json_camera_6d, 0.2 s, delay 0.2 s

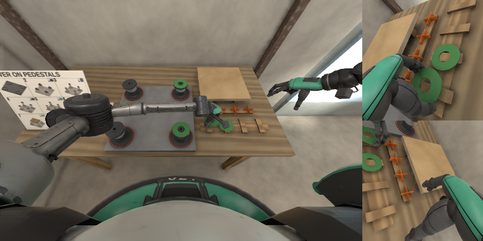R 465 -91 552, 0 53 85, -71 -60 37, 96, tips 15 -12 123, 24 106 124, 6 106 126, -10 40 66, -21 39 59. L 156 0 629, 0 53 85, -71 60 -37, 74, tips 15 -7 124, 23 -97 127, 6 -95 125, -10 -42 56, -22 -42 51. Base. Head 0 55. Camera 577, 0 -53 -85
{"right": {"position": [0.465, -0.091, 0.552], "rotation": [-0.709, 0.599, -0.372, -0.705, -0.604, 0.371], "gripper": 0.096, "thumb": [0.015, -0.012, 0.123], "index": [0.024, 0.106, 0.124], "middle": [0.006, 0.106, 0.126], "ring": [-0.010, 0.040, 0.066], "little": [-0.021, 0.039, 0.059]}, "left": {"position": [0.156, 0.000, 0.629], "rotation": [0.705, 0.603, -0.375, -0.710, 0.599, -0.371], "gripper": 0.074, "thumb": [0.015, -0.007, 0.124], "index": [0.023, -0.097, 0.127], "middle": [0.006, -0.095, 0.125], "ring": [-0.010, -0.042, 0.056], "little": [-0.022, -0.042, 0.051]}, "base": [0.000, 0.000, 0.000], "head": [0.000, 0.959]}

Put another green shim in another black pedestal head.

{"right": {"position": [0.465, -0.091, 0.552], "rotation": [-0.709, 0.599, -0.372, -0.705, -0.604, 0.371], "gripper": 0.096, "thumb": [0.015, -0.012, 0.123], "index": [0.024, 0.106, 0.124], "middle": [0.006, 0.107, 0.126], "ring": [-0.010, 0.040, 0.065], "little": [-0.021, 0.039, 0.059]}, "left": {"position": [0.155, -0.030, 0.581], "rotation": [0.704, 0.603, -0.375, -0.710, 0.598, -0.372], "gripper": 0.059, "thumb": [0.015, -0.018, 0.124], "index": [0.023, -0.097, 0.127], "middle": [0.006, -0.086, 0.125], "ring": [-0.010, -0.042, 0.057], "little": [-0.021, -0.042, 0.051]}, "base": [0.000, 0.000, 0.000], "head": [0.000, 0.959]}
